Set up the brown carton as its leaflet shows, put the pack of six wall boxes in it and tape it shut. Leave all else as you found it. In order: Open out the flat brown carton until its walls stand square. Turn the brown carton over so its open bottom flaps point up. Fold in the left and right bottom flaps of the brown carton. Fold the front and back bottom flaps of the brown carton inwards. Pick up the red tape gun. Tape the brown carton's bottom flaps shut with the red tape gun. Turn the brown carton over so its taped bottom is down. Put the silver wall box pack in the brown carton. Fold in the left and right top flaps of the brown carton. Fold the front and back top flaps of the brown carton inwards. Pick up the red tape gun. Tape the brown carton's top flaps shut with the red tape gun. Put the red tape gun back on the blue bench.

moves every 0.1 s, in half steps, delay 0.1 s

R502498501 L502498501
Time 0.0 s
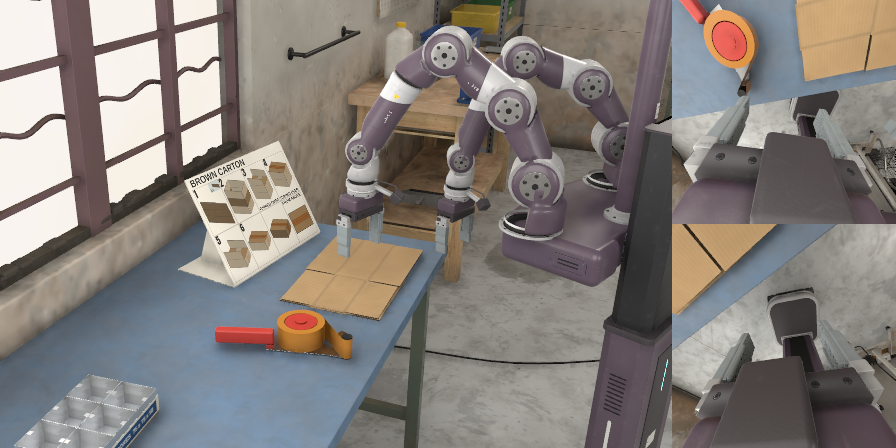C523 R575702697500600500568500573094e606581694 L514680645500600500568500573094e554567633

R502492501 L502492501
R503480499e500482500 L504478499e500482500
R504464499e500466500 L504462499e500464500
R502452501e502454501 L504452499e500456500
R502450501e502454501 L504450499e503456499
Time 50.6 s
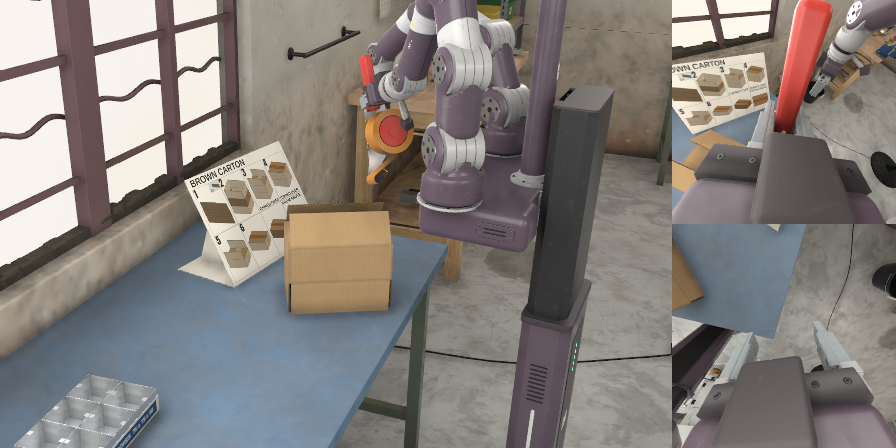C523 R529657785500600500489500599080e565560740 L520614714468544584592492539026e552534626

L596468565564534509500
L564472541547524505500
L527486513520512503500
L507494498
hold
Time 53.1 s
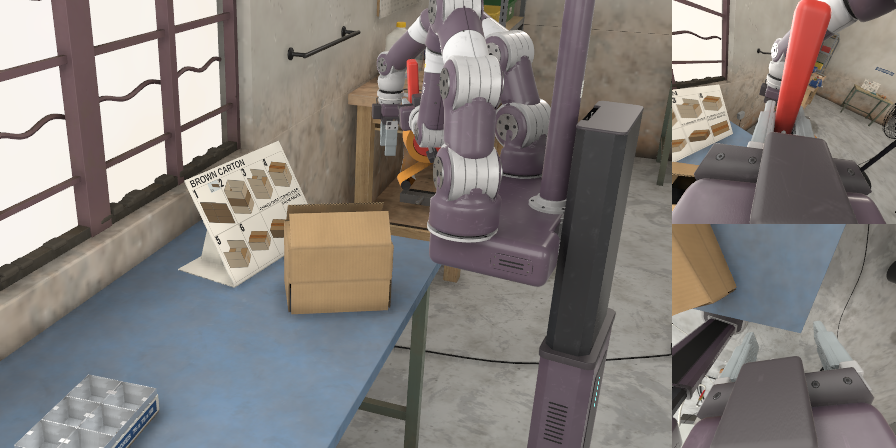C523 R535656753500600500491500600080e570560707 L544609696491500600599488509026e553545615

R466520402500486500500 L518606523494504498500
R461528385500484500500 L511628512494502498500
R459534385500484500500 L498632495492500497500
R452532386500484500500 L487632489490496499500
R445526390499486502500 L480620489492494499500
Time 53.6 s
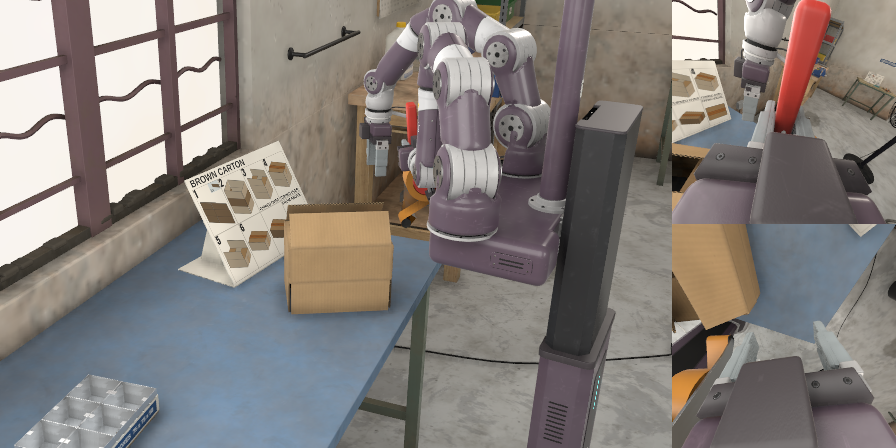C523 R525664728500600501478499598080e564558697 L545639700492505600599488509026e551565635

R434516397497486501500 L487572489494496498500
R424510400497488501500
R417498408497492501500 L502500494
R411488413
R407480420499500502500
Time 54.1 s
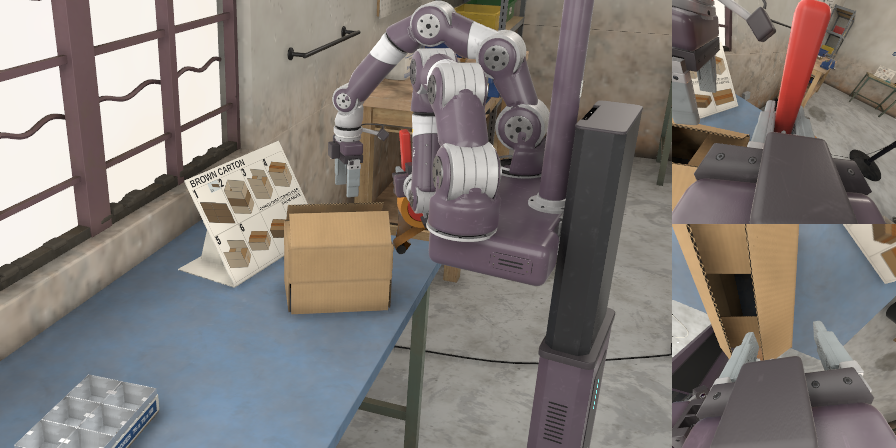C523 R504667702500600500469500595080e553561684 L543652699489508599599488512026e549579643

R403476427499508502500 L501498498
R404476435499524502500
R416486448499536502500
R450520468497526501500
R484552486
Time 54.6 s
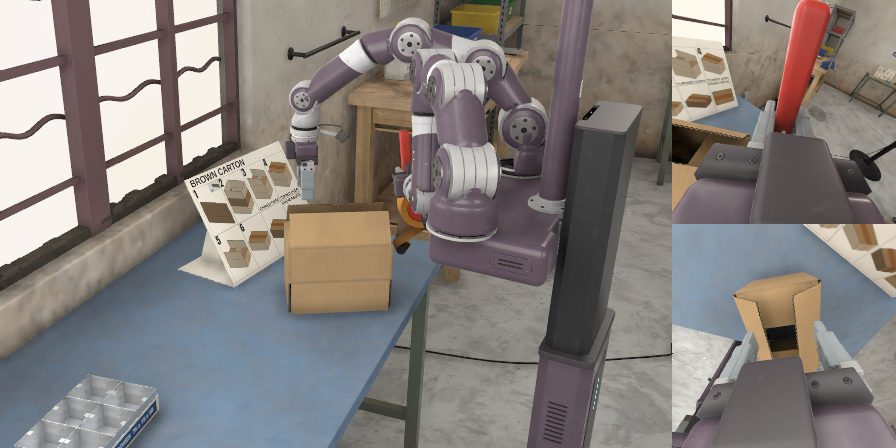C523 R480664685500600501487499599080e540569675 L542652699489508599599488512026e549579643

R499562496
R501558498
R501554498
R501550498501500503500
R503548497
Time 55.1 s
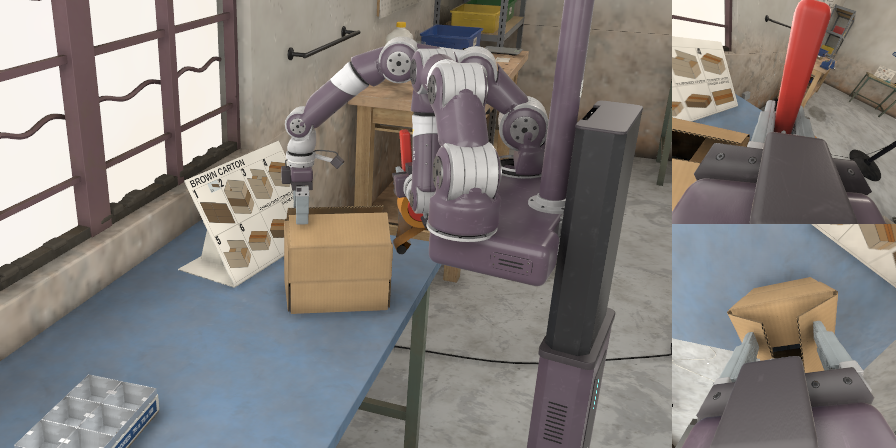C523 R479679684500600500488500599080e534580675 L543652699489508599599488512026e549579643

R503546497
R503540499
R503532499
R503522499
R503514499
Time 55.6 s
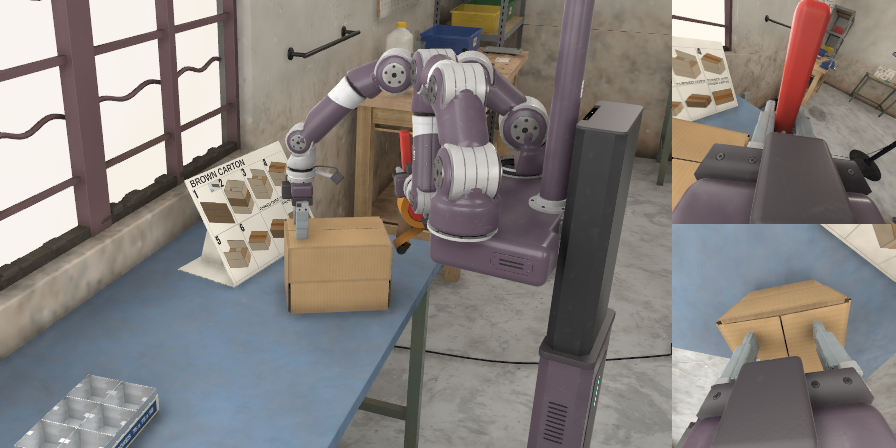C523 R479688684500600500488500599079e532586675 L543652699489508599599488512026e549579643

hold
hold
R509510499500502500500 L503492491506502500500
R513510498500504500500 L503488484513504500500
R513510498 L488490485510502501500
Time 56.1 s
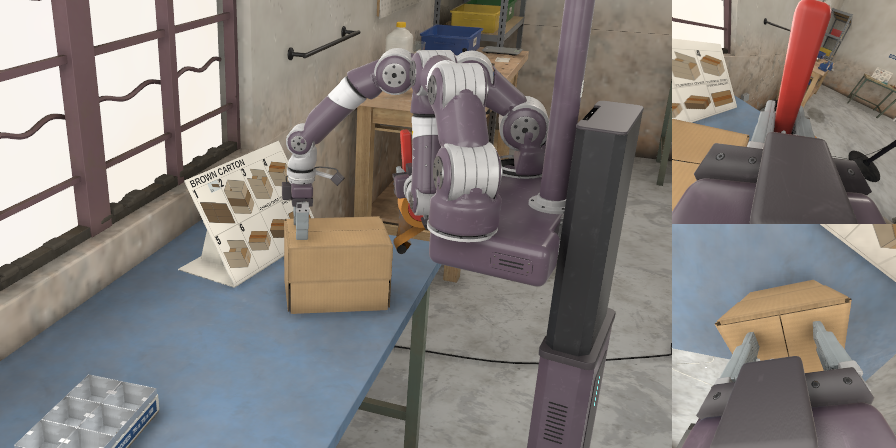C523 R479688684499600500488500599079e532586675 L543652698490506599599488511026e549580643

L472494490
L468498493
L472498495
L480494497
L486490497
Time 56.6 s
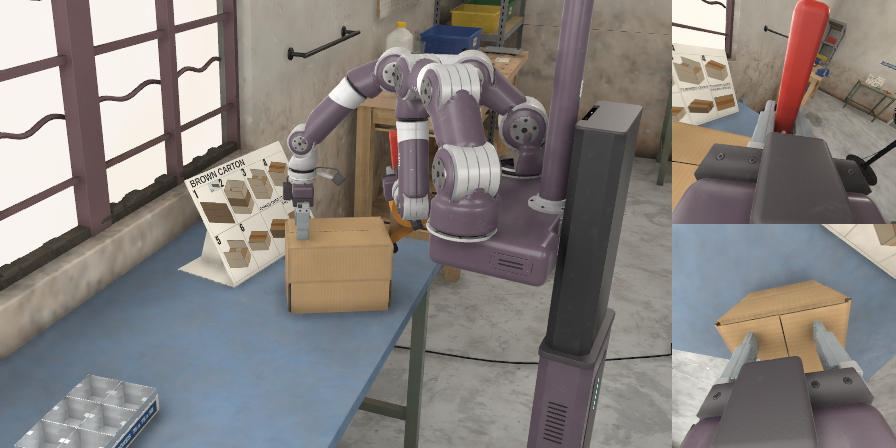C523 R479688684499600500490500599079e533586675 L537651695491502600599486509026e541582641

L492476497
L496460499
L498452499
L498450499
L500456500
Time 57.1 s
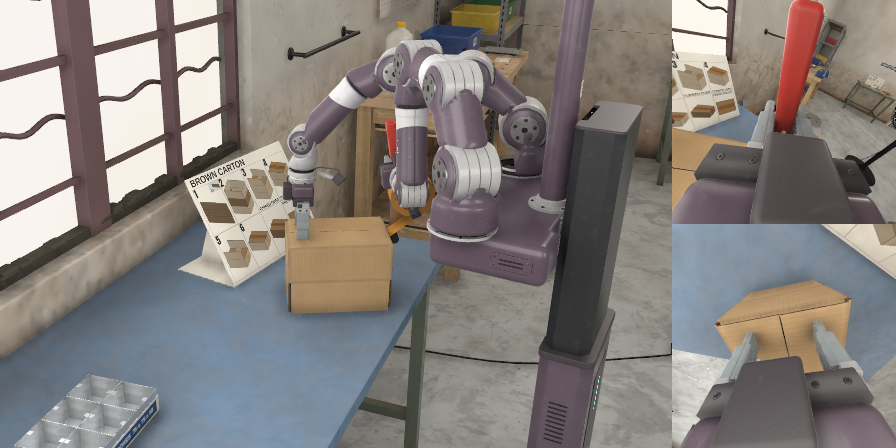C523 R480688684499600500490500599080e533586675 L535644695491502600598485509027e540574638

L498464499
L492478499
L485488499
L486498497
R509506499 L488506498
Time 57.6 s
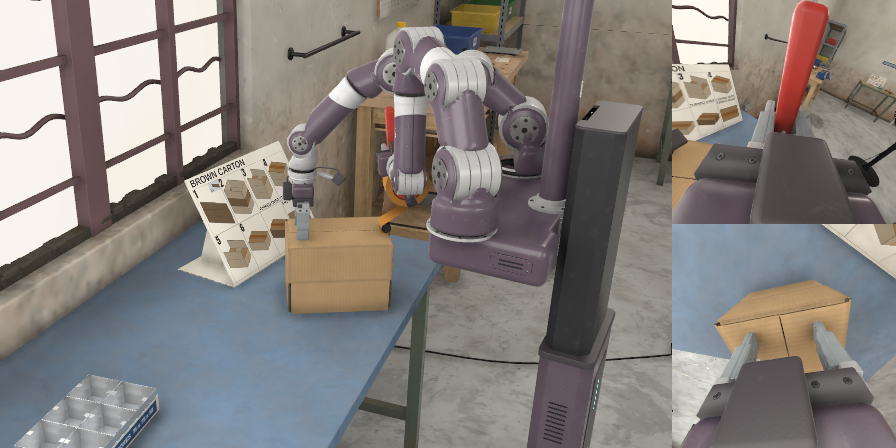C523 R480688684499600500490500599080e533586675 L532637695491502600599488510026e540567633

R510490501 L490504499
R509474511 L491504497499500502500
R498468544 L489502496
R493474576 L483502494
R494482599 L468502495500500494500
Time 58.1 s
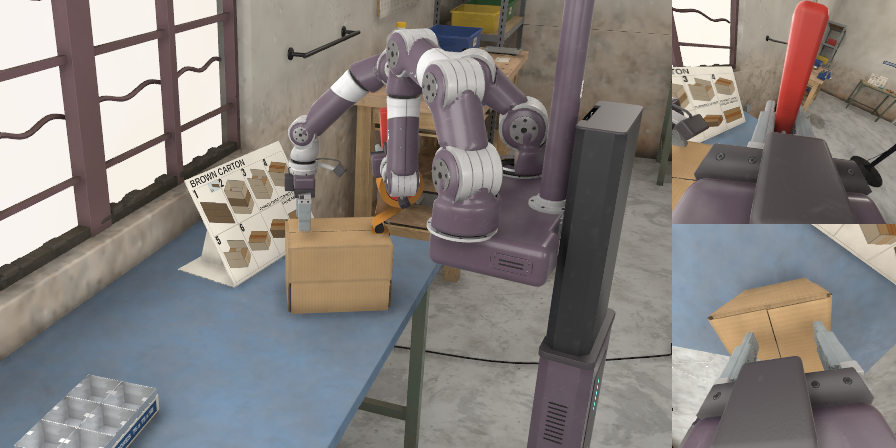C523 R480683691499600500490500599080e534583677 L529637695491501600599489509026e537568633

R502490606 L453502495500500487500
R520494602 L439502492501500484500
R543496591 L427504490503498480500
R574498563 L415508488502498475500
R595498537 L405510487501498473500
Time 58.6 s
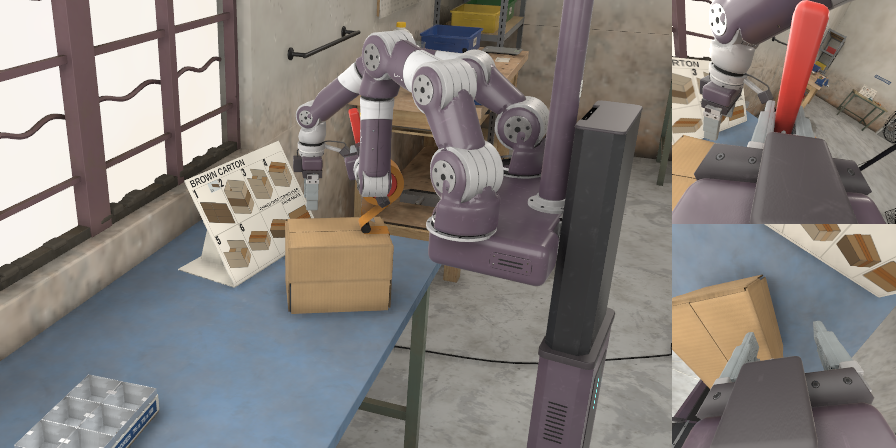C523 R486682718499600499490501599080e537585693 L512637694491501600596473509026e525569628

R604498512 L400514485501498473500
R602498497 L391518484501498471500
R582498469 L391522484503498472500
R559500440 L393524485503498473500
R529502415 L395526485500498475500
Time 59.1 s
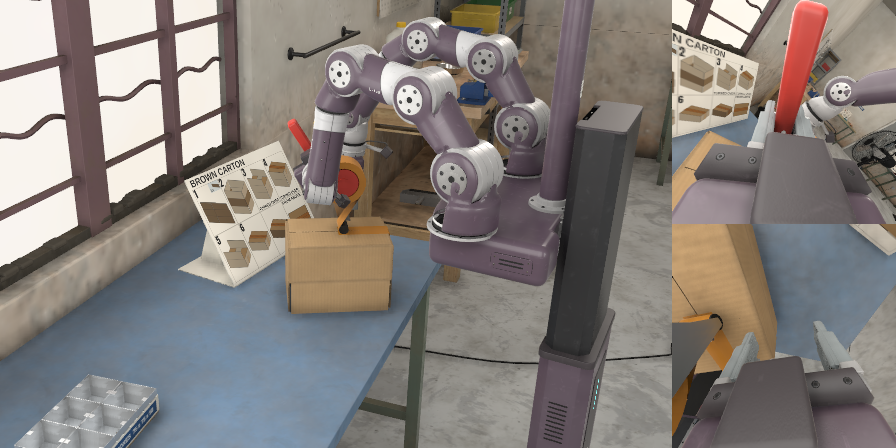C523 R510682718498600500490500599080e550572695 L487641691492501600585448507026e507575620

R506502401 L397526486501498477500
R494506399 L399526487501498479500
R489510408 L401526485501498479500
R492516425 L407526487500498481500
R495520446 L415524490499496483500
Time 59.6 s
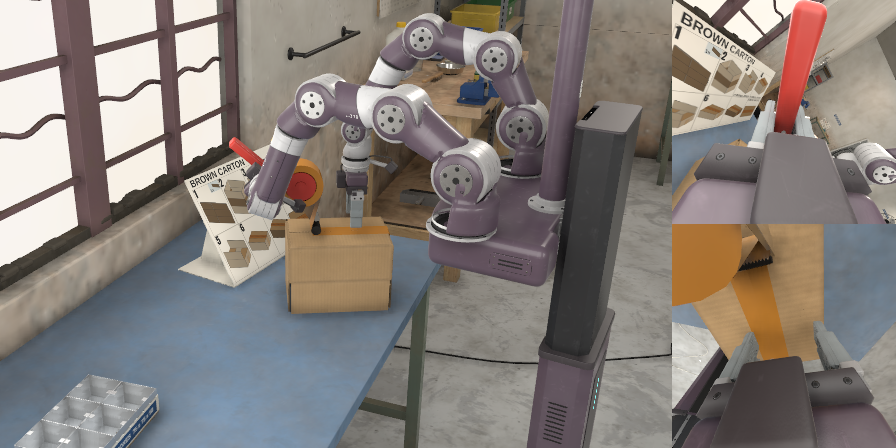C523 R511684692500600501490499599080e548568682 L456648688493500600566425505026e494588613

R498522470 L425520491500496487500
R501520490 L435514493501498492500
L447508495499498496500
R503504499 L458500494500498500500
L464496494
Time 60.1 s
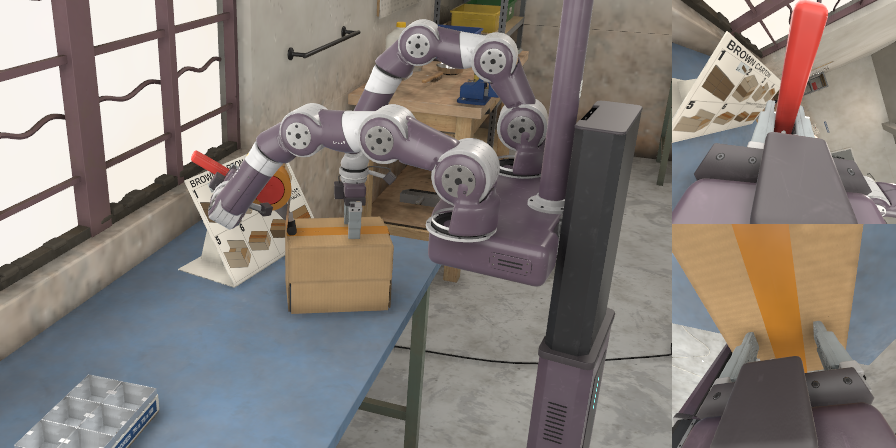C523 R510688687500600500490500599080e546571678 L438652686493501600556417505026e487601609

L472494497499498502500
L482500498
L492510499
L506516500
L518518502
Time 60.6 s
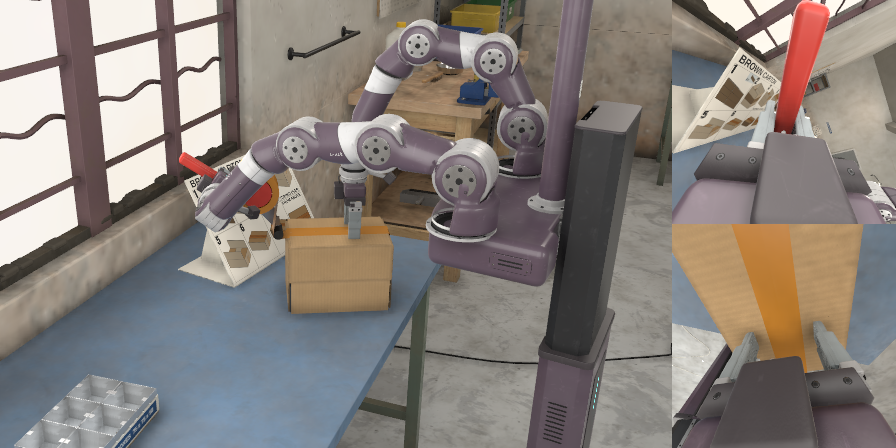C523 R510688687500600500490500599080e546571678 L431654685492501600557418506026e485608608

L523520501
L521520501
L516528501
L514532503
L510518501501500496500
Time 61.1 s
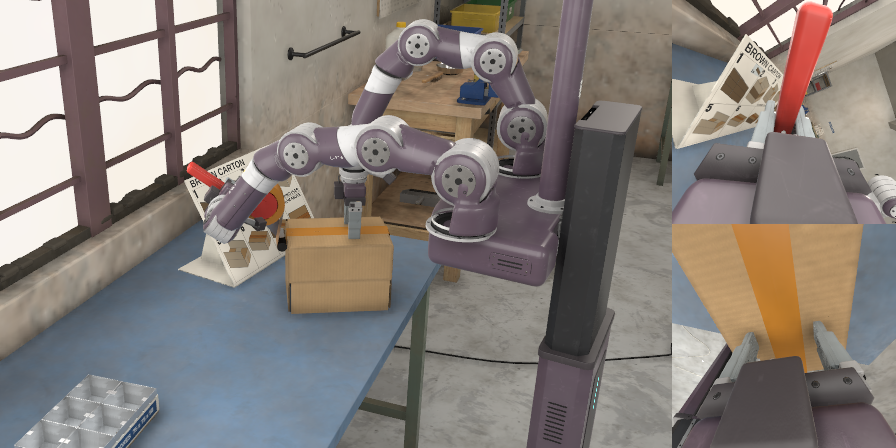C523 R510688687500600500490500599080e546571678 L435661685491501600559419506027e485611609

L504496499499500502500
L504476499497500516500
L504460501497500528500
L502448501497502533500
R503502499 L498438499497502533500
